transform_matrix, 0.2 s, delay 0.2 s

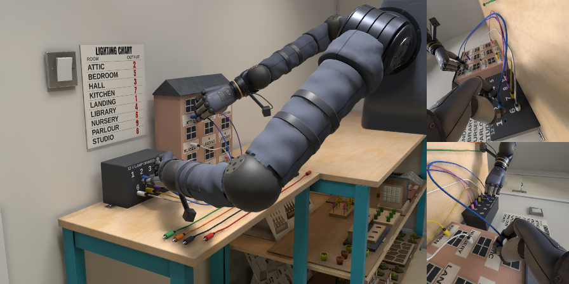R 650 -21 976, 82 3 -58, -4 100 0, 0, tips 15 42 123, 17 50 124, 6 45 63, -11 43 56, -22 42 51. L 636 208 852, 95 1 -31, -5 99 -11, 6, tips 15 -32 124, 15 -62 126, 6 -43 74, -10 -40 66, -21 -39 60. Base. Camera -183 1057 1199, 57 -79 -21, -81 -58 -1
right matrix: -0.578 -0.037 0.816 0.650 -0.022 0.999 0.030 -0.021 -0.816 0.000 -0.578 0.976; gripper: 0.000; thumb: 0.015 0.042 0.123; index: 0.017 0.050 0.124; middle: 0.006 0.045 0.063; ring: -0.011 0.043 0.056; little: -0.022 0.042 0.051
left matrix: -0.304 -0.049 0.952 0.636 -0.118 0.993 0.014 0.208 -0.945 -0.108 -0.307 0.852; gripper: 0.006; thumb: 0.015 -0.032 0.124; index: 0.015 -0.062 0.126; middle: 0.006 -0.043 0.074; ring: -0.010 -0.040 0.066; little: -0.021 -0.039 0.060
base: 0.000 0.000 0.000

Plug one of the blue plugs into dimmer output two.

right matrix: -0.578 -0.037 0.815 0.651 -0.022 0.999 0.030 -0.021 -0.816 0.000 -0.578 0.975; thumb: 0.016 0.049 0.121; index: 0.017 0.044 0.123; little: -0.021 0.041 0.051
left matrix: -0.306 -0.049 0.951 0.637 -0.118 0.993 0.013 0.208 -0.945 -0.109 -0.309 0.853; thumb: 0.016 -0.032 0.124; middle: 0.006 -0.043 0.075; ring: -0.010 -0.041 0.065
